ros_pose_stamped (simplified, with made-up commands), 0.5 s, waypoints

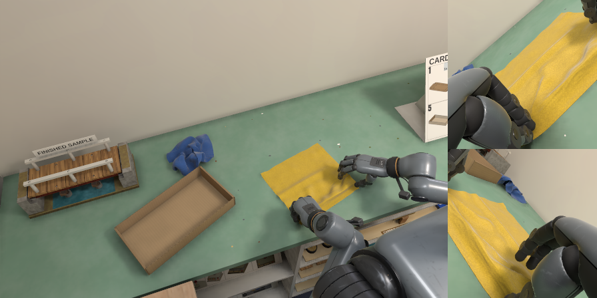R 432 -112 28, 28 24 -93, 71 60 37, 44, tips 17 17 124, 26 77 125, 6 77 125, -15 77 121. L 372 91 24, 14 0 -99, -99 4 -14, 0, tips 15 -40 123, 24 -49 124, 6 -55 125, -13 -52 121. Camera -50 464 1027, 60 -19 -77, -38 -92 -7
right_pose: {position: {x: 0.4320, y: -0.1122, z: 0.0284}, orientation: {x: 0.413, y: 0.891, z: 0.170, w: 0.080}}
right_gripper: {position: 0.0437}
right_thumb: {thumb_x: 0.0169, thumb_y: 0.0168, thumb_z: 0.1241}
right_index: {index_x: 0.0263, index_y: 0.0770, index_z: 0.1248}
right_middle: {middle_x: 0.0056, middle_y: 0.0770, middle_z: 0.1246}
right_ring: {ring_x: -0.0153, ring_y: 0.0770, ring_z: 0.1214}
left_pose: {position: {x: 0.3718, y: 0.0908, z: 0.0237}, orientation: {x: -0.691, y: 0.719, z: -0.050, w: 0.050}}
left_gripper: {position: 0.0000}
left_thumb: {thumb_x: 0.0149, thumb_y: -0.0399, thumb_z: 0.1234}
left_index: {index_x: 0.0236, index_y: -0.0489, index_z: 0.1244}
left_middle: {middle_x: 0.0056, middle_y: -0.0551, middle_z: 0.1246}
left_ring: {ring_x: -0.0130, ring_y: -0.0522, ring_z: 0.1211}

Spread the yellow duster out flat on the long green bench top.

right_pose: {position: {x: 0.4324, y: -0.1122, z: 0.0273}, orientation: {x: 0.412, y: 0.891, z: 0.170, w: 0.080}}
right_gripper: {position: 0.0452}
right_thumb: {thumb_x: 0.0167, thumb_y: 0.0152, thumb_z: 0.1239}
right_index: {index_x: 0.0261, index_y: 0.0771, index_z: 0.1248}
right_middle: {middle_x: 0.0056, middle_y: 0.0764, middle_z: 0.1247}
right_ring: {ring_x: -0.0154, ring_y: 0.0771, ring_z: 0.1214}
left_pose: {position: {x: 0.3720, y: 0.0908, z: 0.0237}, orientation: {x: -0.691, y: 0.719, z: -0.050, w: 0.050}}
left_gripper: {position: 0.0299}
left_thumb: {thumb_x: 0.0166, thumb_y: -0.0238, thumb_z: 0.1239}
left_index: {index_x: 0.0253, index_y: -0.0700, index_z: 0.1252}
left_middle: {middle_x: 0.0056, middle_y: -0.0692, middle_z: 0.1249}
left_ring: {ring_x: -0.0142, ring_y: -0.0701, ring_z: 0.1212}
